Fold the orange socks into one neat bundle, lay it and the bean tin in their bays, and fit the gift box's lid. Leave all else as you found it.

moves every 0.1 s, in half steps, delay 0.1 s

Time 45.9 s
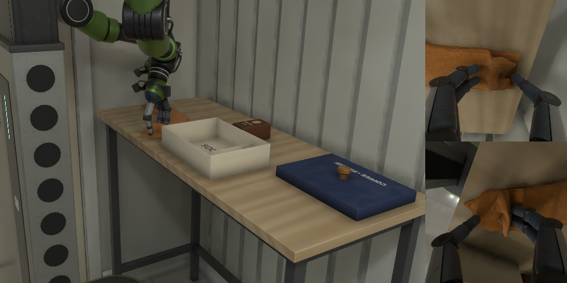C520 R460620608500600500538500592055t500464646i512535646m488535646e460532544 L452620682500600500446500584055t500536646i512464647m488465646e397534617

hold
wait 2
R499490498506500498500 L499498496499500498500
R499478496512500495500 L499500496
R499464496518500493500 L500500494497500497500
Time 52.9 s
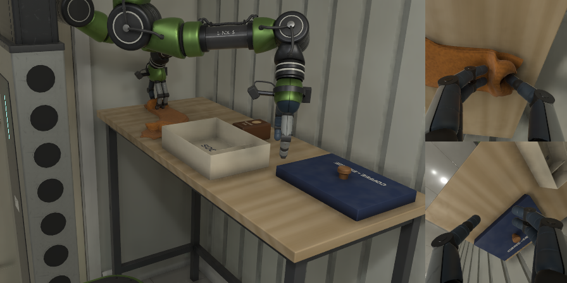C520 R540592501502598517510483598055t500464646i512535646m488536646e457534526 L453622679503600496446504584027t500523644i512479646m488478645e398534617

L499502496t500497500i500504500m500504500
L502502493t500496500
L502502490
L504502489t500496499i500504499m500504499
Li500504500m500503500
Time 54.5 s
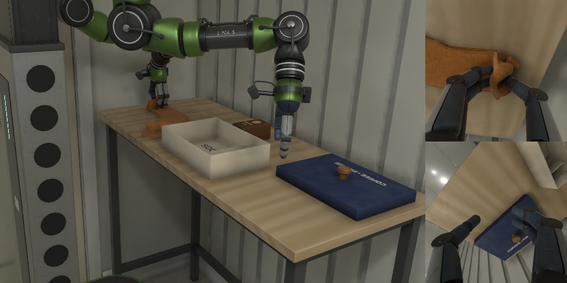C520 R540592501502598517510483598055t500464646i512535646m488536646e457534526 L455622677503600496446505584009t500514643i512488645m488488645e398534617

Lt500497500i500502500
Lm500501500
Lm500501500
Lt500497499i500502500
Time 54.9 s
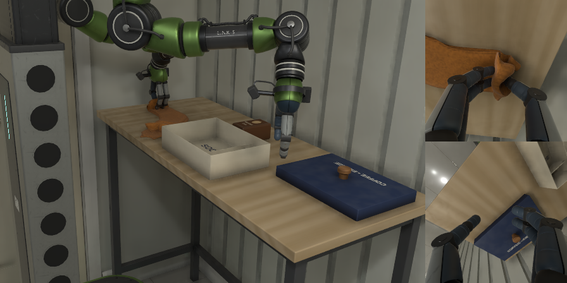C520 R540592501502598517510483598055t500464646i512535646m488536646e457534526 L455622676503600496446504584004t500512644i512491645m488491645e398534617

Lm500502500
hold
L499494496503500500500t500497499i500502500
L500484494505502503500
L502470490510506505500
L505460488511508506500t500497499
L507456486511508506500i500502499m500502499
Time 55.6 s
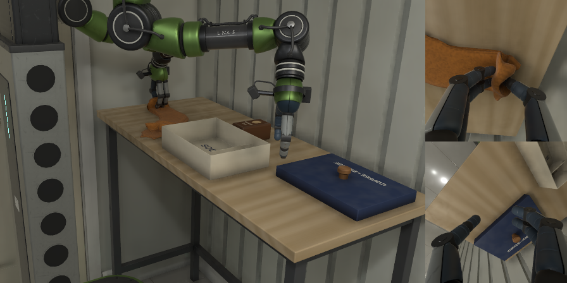C520 R540592501502598517510483598055t500464646i512535646m488536646e457534526 L455620676501600499447502585002t500511643i512492645m488491645e397534616

L509456486511508506500
L512460484515510508500
L514462477516514510500m500502500
L518464469519516510500
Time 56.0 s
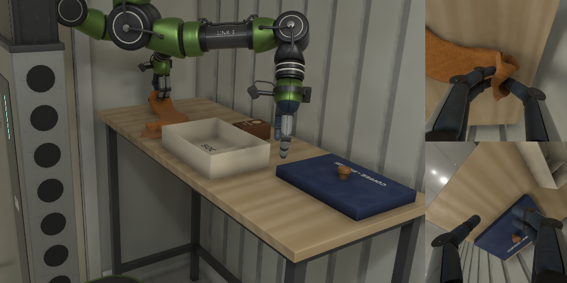C520 R540592501502598517511483598055t500464646i512535646m488536646e457534526 L457612673497600506451493587002t500511643i512492645m488492645e394534616

L517464461521518509500
L517468459522518510500t500497499
L516474457522518510500
L514486458522518510500m500502499
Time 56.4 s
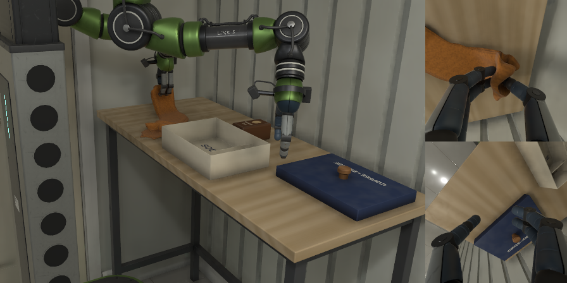C520 R540592501502598517510483598055t500464646i512535646m488536646e457534526 L460606668493598519461480590001t500510643i512492645m488492645e391533616

L514498458522518507500
L511506458522518507500
L510512457524516506500
L510512460522516507500i500502500
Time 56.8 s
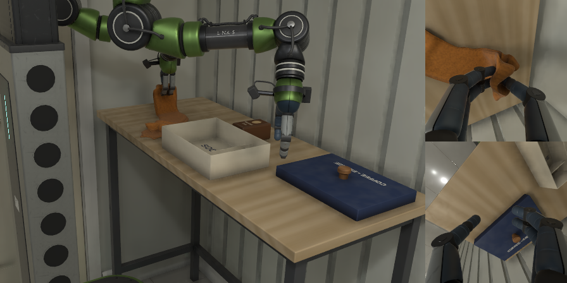C520 R540592501502598517510483598055t500464646i512535646m488536646e457534526 L463605661491594533472466590001t500510643i512492645m488492645e391533618

L510514460521516506500
L508516464518514505500
L504522465517512504500i500503499
L502530466515512502500
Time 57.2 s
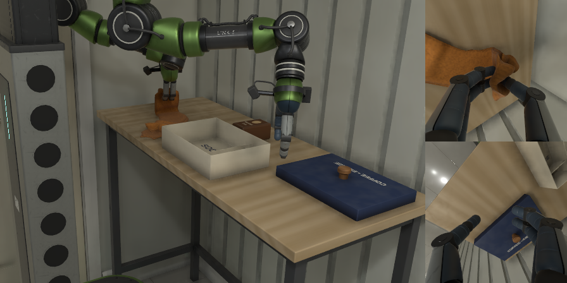C520 R540592501502598517510483598055t500464646i512535646m488536646e457534526 L465607654491588547483452586001t500510643i512492645m488492645e394534620

L504536465515512502500
L506534468513510502500
L505530472511508501500
L503520482
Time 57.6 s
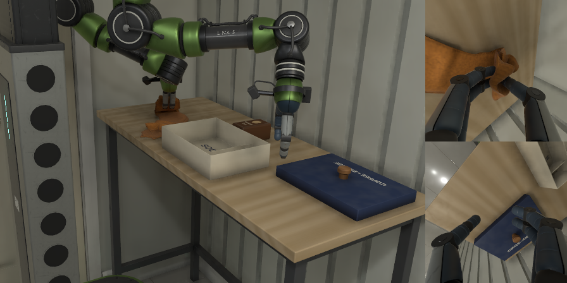C520 R540592501502598517510483598055t500464646i512535646m488536646e457534526 L466612649493583555488445583000t500510643i512493645m488492645e398534620

L499510490503502500500
hold
hold
L497500500
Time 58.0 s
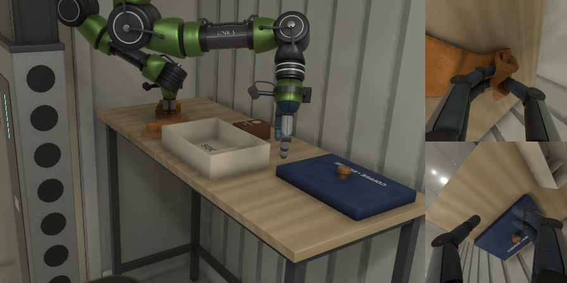C520 R540592501502598517510483598055t500464646i512535646m488536646e457534526 L466615647493582557490442581000t500510643i512493645m488492645e401534619

hold
L497500497497500500500t500498500i500501500m500501500
L498498491492502499500t500506501i500493501m500494501
L500498484486502499500t500515502i500483501m500484501
L500496479479502497500t500519502i500480501m500480501
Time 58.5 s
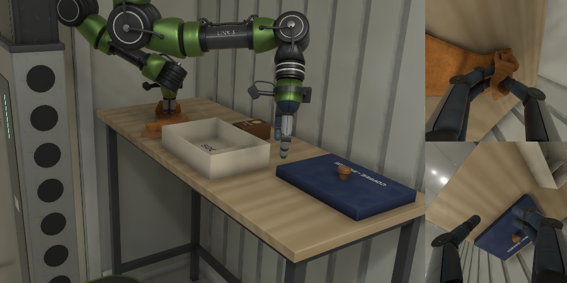C520 R540592501502598517510483598055t500464646i512535646m488536646e457534526 L466615646494584554491446584011t500515644i512487646m488487646e400534620

L500496476476502497500
L500496476476502497500i500491500
L500496479482502497500
hold
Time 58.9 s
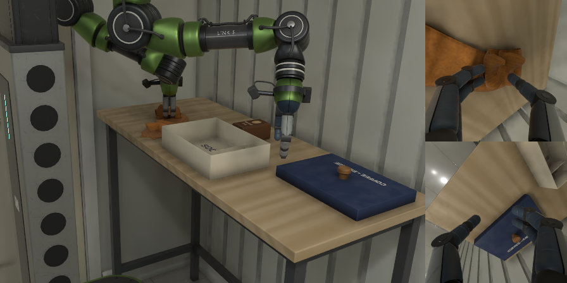C520 R540592501502598517510483598055t500464646i512535646m488536646e457534526 L467615641496590543491457590040t500529646i512472646m488472646e396534621

Lt500501500
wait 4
L498500501
L497500503
hold
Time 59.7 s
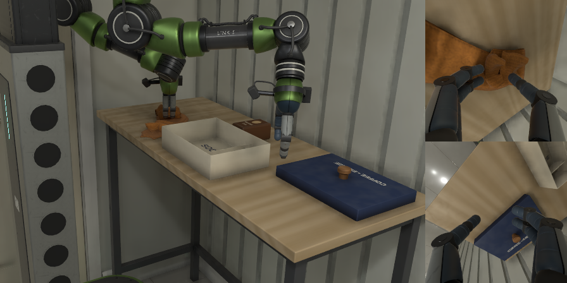C520 R540592501502598517510483598055t500464646i512535646m488536646e457534526 L467615641496591541491459591042t500530646i512471646m488471646e395534621

hold
hold
L498492507492498499500t500502500i500498500m500498500
L496484514485496498500
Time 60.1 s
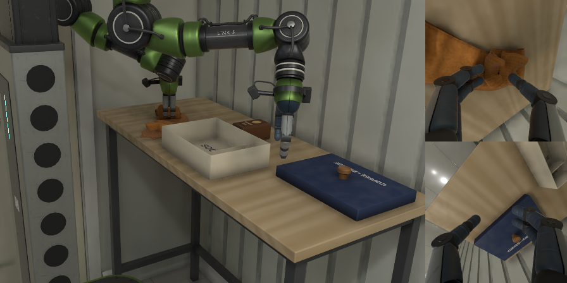C520 R540592501502598517510483598055t500464646i512535646m488536646e457534526 L467614641496591540491460591042t500530646i512471646m488471646e395534621

L496474522475492495500m500498500
L495470528469490495500
L495468531466488495500
L495472534465488493500
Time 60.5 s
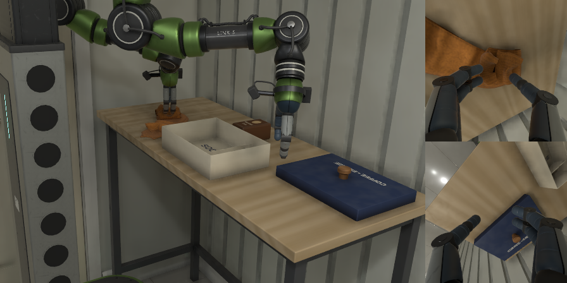C520 R540592501502598517510482598055t500464646i512535646m488536646e457534526 L466610645496597524485476596045t500532646i512469646m488469646e390533620

L494484542464488492500
L493496553462486490500
L493506565462484490500
L491508572464482489500
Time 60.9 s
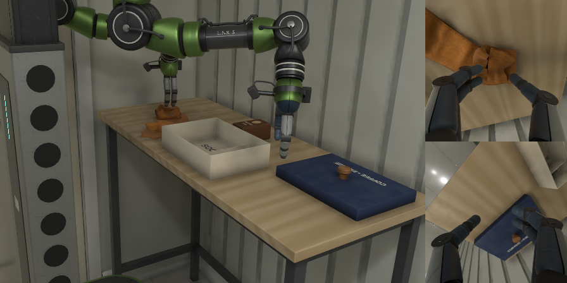C520 R540592501502598517510482598055t500464646i512535646m488536646e457534526 L466609651499600505478495597046t500532646i512469646m488469646e388533618

L491506569467484489500
L490504559474486491500
L493502538483492493500
hold
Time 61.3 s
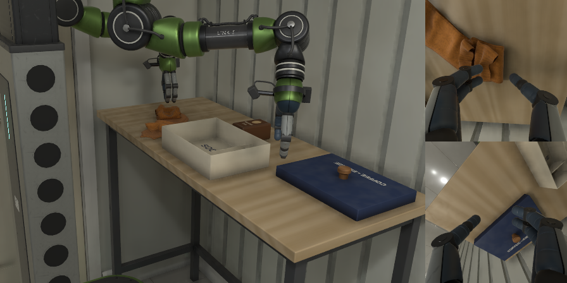C520 R540592501502598517510483598055t500464646i512535646m488536646e457534526 L465610662505599485469515594046t500532646i512469646m488469646e392533615

L495500504499498498500
hold
hold
L500498500
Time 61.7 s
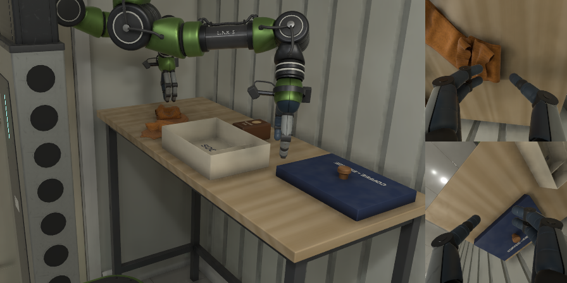C520 R540592501502598517510483598055t500464646i512535646m488536646e457534526 L465610663506598484468517593046t500532646i512469646m488469646e393534615

L498504501
L495512504500498500500
L492522507498496501500
L489528512497494500500
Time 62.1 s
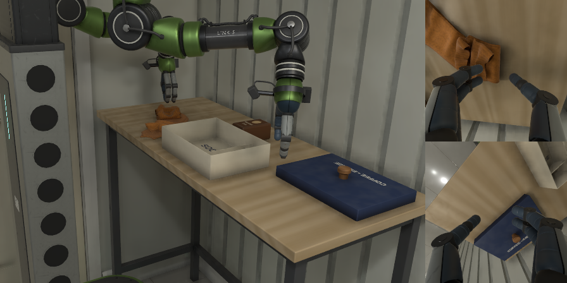C520 R540592501502598517510483598055t500464646i512535646m488536646e457534526 L464611663506598484468517593046t500532646i512469646m488469646e393534615

L491532514497494500500
L488534511499494498500
L493528504499494498500
L496520495
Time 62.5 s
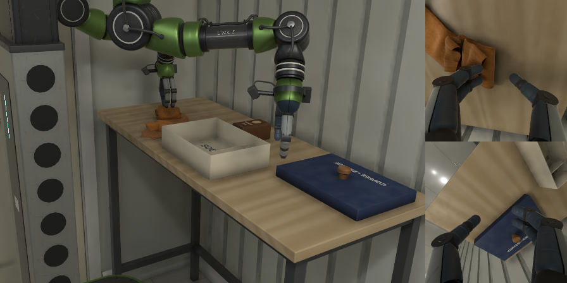C520 R540592501502598517510483598055t500464646i512535646m488536646e457534526 L463617665507598482464519591046t500532646i512469646m488469646e395534616

L501512486
L504508480
L506506479
L505506482
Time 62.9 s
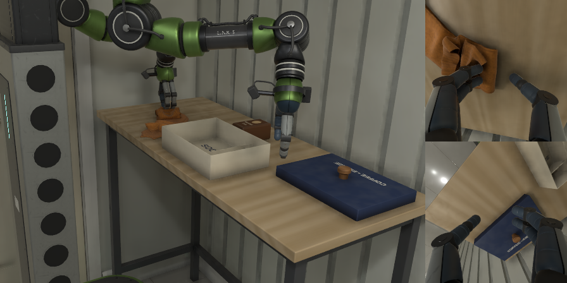C520 R540592501502598517510483598055t500464646i512535646m488536646e457534526 L464619663507598482463519591046t500532646i512469646m488469646e395534616

L504504486
hold
hold
L499500498
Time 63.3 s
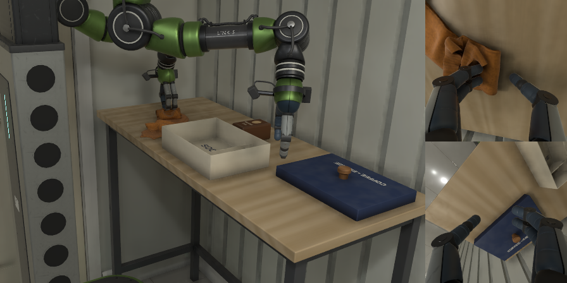C520 R540592501502598517510483598055t500464646i512535646m488536646e457534526 L464620661507598482463519591046t500532646i512469646m488469646e395534616

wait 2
L500500497t500492500i500508500m500508500
L500500494497500497500t500499500i500501500m500501500
L502500493496500498500t500495499i500503500m500503500
L502500493495500497500t500495500i500505500m500505500
L502500493495500497500t500495500i500505500m500505500
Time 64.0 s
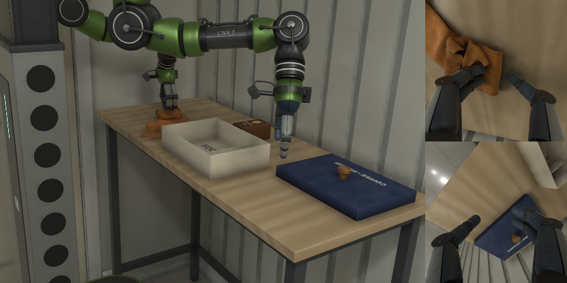C520 R540592501502598517510483598055t500464646i512535646m488536646e457534526 L465620660508598481463521591038t500528645i512473646m488473646e395534616

L502500493495500497500t500496500i500504500m500505500
L500500494493500498500t500496500i500504500m500505500
L499500496493500498500t500499500i500501500m500501500
L498502494492500497500t500495498i500503499m500503499
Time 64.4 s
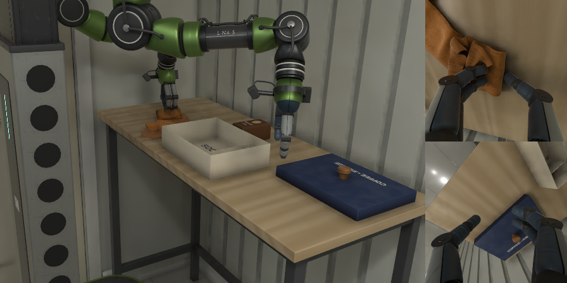C520 R540592501502598517510483598055t500464646i512535646m488536646e457534526 L465620659510597478464524590028t500523645i512478646m488478646e395534616

L498500494492500497500t500499500i500500501m500501500
L499500493492500497500t500497500i500502500m500503500
L500500494492500497500t500495499i500504499m500504499
Lt500493498i500505499m500505499
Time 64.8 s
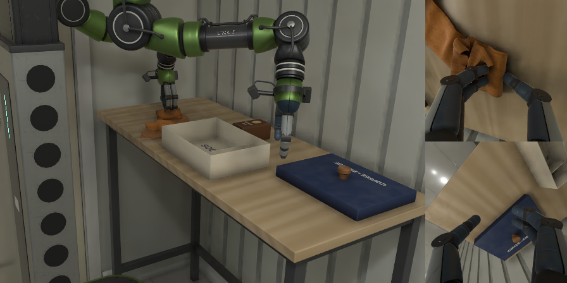C520 R540592501502598517510483598055t500464646i512535646m488536646e457534526 L466620658511596473464529589023t500520645i512480646m488481646e396534616

L500500497t500494498i500505499m500505499
hold
Lt500499500i500501500m500502500
Lt500501501m500500501
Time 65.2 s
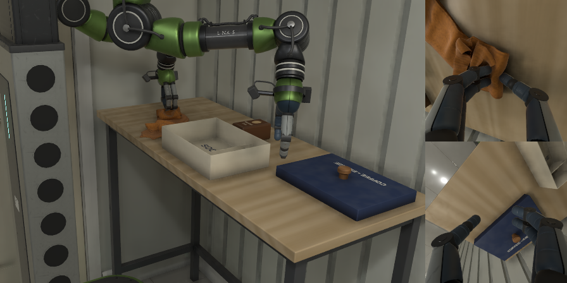C520 R540592501502598517510483598055t500464646i512535646m488536646e457534526 L466620658512595471465532588012t500514644i512484645m488485646e396534616

Li500499501
L499498498507500502500t500499500i500501500m500502500
L498496494517500507500t500496499i500504500m500504499
L499494490528500510500t500495499i500504499
L501492489532500512500i500504499m500504499
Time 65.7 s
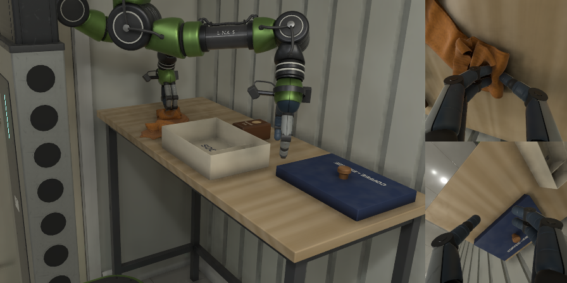C520 R540592501502598517510483598055t500464646i512535646m488536646e457534526 L466620657509597478464524590009t500513644i512486646m488487646e395534616

L504492489533500514500t500496499i500503499m500504499
L502494490532500512500i500503499
L503496492529500512500t500497499i500503499
L501496492528500510500i500503499m500503499
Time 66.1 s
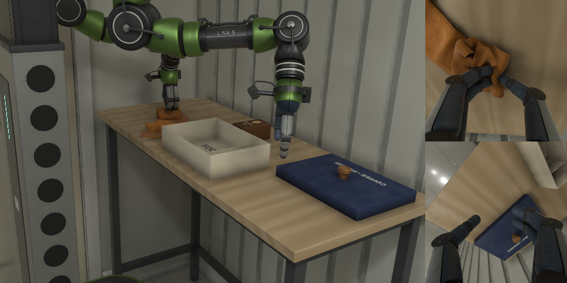C520 R540592501502598517510483598055t500464646i512535646m488536646e457534526 L466619656502600497463504593006t500511643i512487645m488488645e394534617

L502496493521500509500
L499498496515500505500
Lt500497499
hold
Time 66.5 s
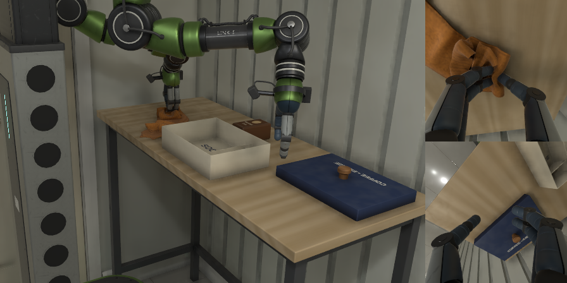C520 R540592501502598517510483598055t500464646i512535646m488536646e457534526 L467619656498600507463493592005t500511643i512488645m488489645e396534618

hold
L499490498496502498500m500503499
L499478498493506498500
L498466494492508497500
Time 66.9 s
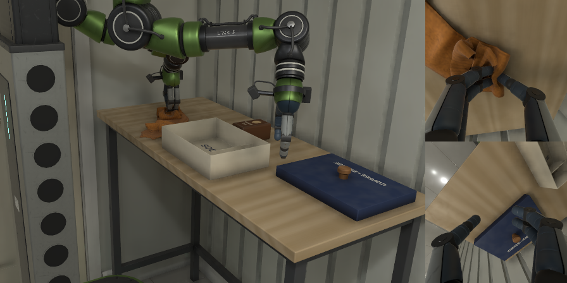C520 R540592501502598517510483598055t500464646i512535646m488536646e457534526 L467618656498600506463493593005t500510643i512488645m488489645e396534618

L496460493492510497500
L495458491493510498500
L495456491493512498500
L498454486496514498500
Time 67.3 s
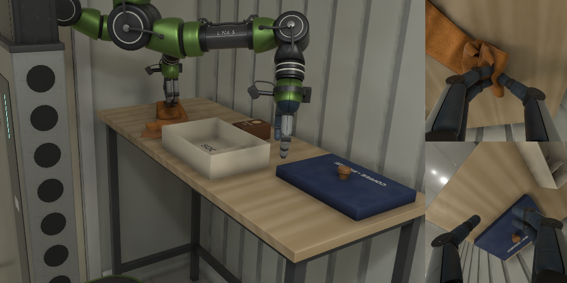C520 R540592501502598517510483598055t500464646i512535646m488536646e457534526 L467611654500600501469499595005t500510643i512488645m488489645e391533617

L499452480497518500500
L498452473500522500500
L496452469500524500500
L495452464500526500500
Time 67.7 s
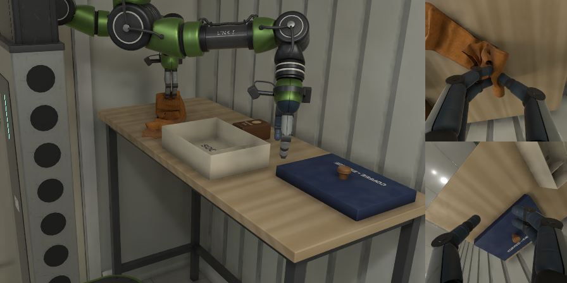C520 R540592501502598517510483598055t500464646i512535646m488536646e457534526 L467604651500600500479500598005t500510643i512488645m488489645e388533617

L495454464500524500500
L494460463500524500500
L494470460502522499500
L493476456503522500500
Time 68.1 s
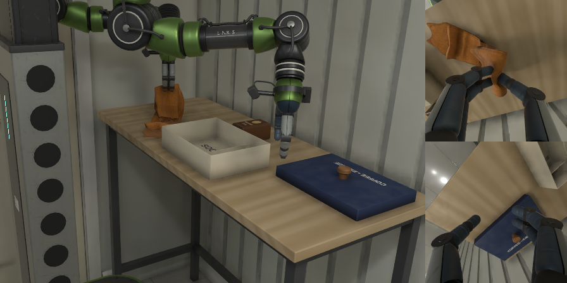C520 R540592501502598517510483598055t500464646i512535646m488536646e457534526 L466596644500600501495499600005t500510643i512488645m488489645e381532618

L493480453504522499500
L494480450504522499500
L495482451504522499500
L492484457503518500500
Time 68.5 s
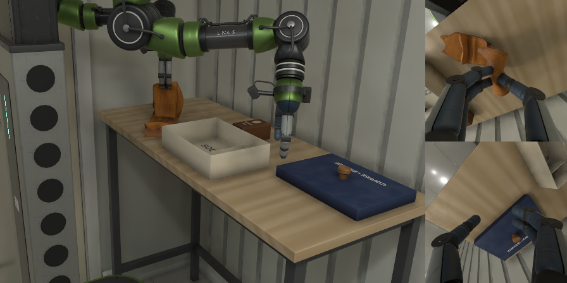C520 R540592501502598517510483598055t500464646i512535646m488536646e457534526 L465592636501600504508496600004t500510643i512488645m488489645e377531621

L491488465503514500500
L493492477
L495496488500504500500
hold
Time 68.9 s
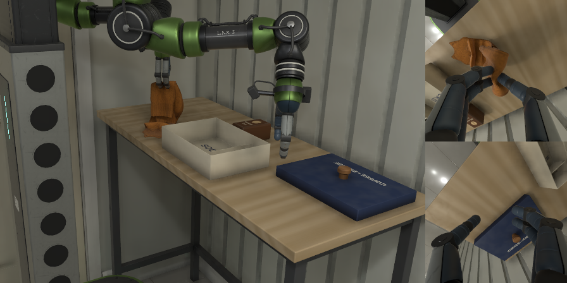C520 R540592501502598517510483598055t500464646i512535646m488536646e457534526 L464591631501600505514495599004t500510643i512488645m488489645e376531623

hold
hold
hold
hold
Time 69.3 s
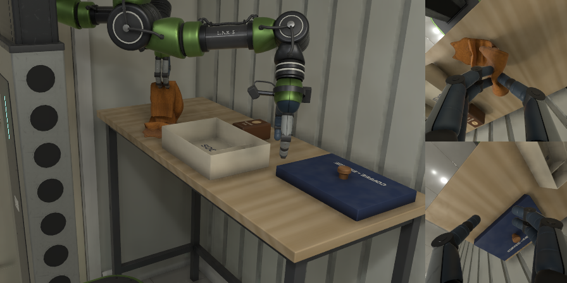C520 R540592501502598517510483598055t500464646i512535646m488536646e457534526 L464591631501600505514495599004t500510643i512488645m488489645e376531623

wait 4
L498504504500502500500
L498512507
L498522513500504500500
L498528515
L498528515500504500500
